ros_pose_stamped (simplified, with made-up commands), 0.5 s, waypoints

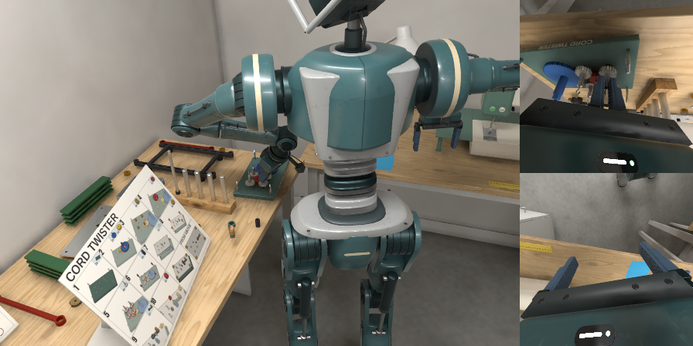R 273 -332 149, 0 0 -100, 0 100 0, 110. L 297 220 62, 32 38 -86, -77 64 0, 9. Base. Camera -903 210 869, 84 2 -55, -3 -100 -7
right_pose: {position: {x: 0.2732, y: -0.3320, z: 0.1492}, orientation: {x: 0.000, y: 1.000, z: 0.000, w: 0.001}}
right_gripper: {position: 0.1100}
left_pose: {position: {x: 0.2966, y: 0.2201, z: 0.0616}, orientation: {x: -0.408, y: 0.875, z: 0.109, w: 0.236}}
left_gripper: {position: 0.0089}
base: {forward: 0.0000, left: 0.0000, turn_left: 0.000}

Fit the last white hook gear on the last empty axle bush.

right_pose: {position: {x: 0.2732, y: -0.3321, z: 0.1494}, orientation: {x: 0.000, y: 1.000, z: 0.000, w: 0.000}}
left_pose: {position: {x: 0.2964, y: 0.2202, z: 0.0577}, orientation: {x: -0.409, y: 0.876, z: 0.110, w: 0.233}}
left_gripper: {position: 0.0228}
base: {forward: -0.0005, left: 0.0002, turn_left: 0.000}
